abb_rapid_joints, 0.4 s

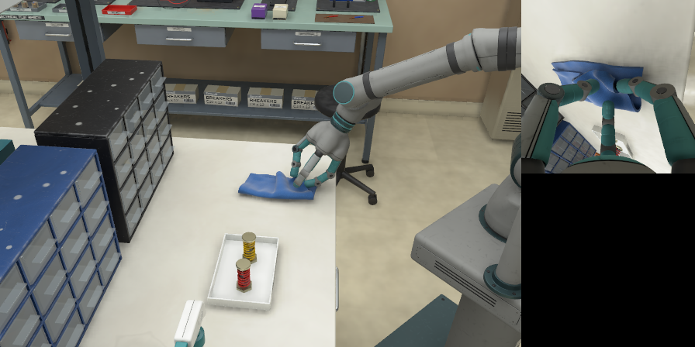R joints -27 -39 82 76 27 36 -169, 489 256 35, 27 44 -86, -96 9 -26, 32, tips 0 -26 179, 22 13 179, -22 13 179. Camera -307 1006 818, 65 -50 -57, -61 -79 -1
MoveAbsJ [-27.1,-38.8,82.5,76.0,26.6,36.4,-169.4], vmax, fine, tool0;
g_MoveTo 32.1;
Set_thumb [0.0,-26.0,178.9];
Set_index [22.2,12.8,178.6];
Set_middle [-22.3,13.3,178.9];

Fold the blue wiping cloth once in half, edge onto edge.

MoveAbsJ [-28.4,-36.7,81.0,75.8,21.0,38.0,-164.1], vmax, fine, tool0;
g_MoveTo 8.7;
Set_thumb [0.0,-12.4,178.8];
Set_index [12.1,7.0,179.1];
Set_middle [-10.7,6.9,179.3];
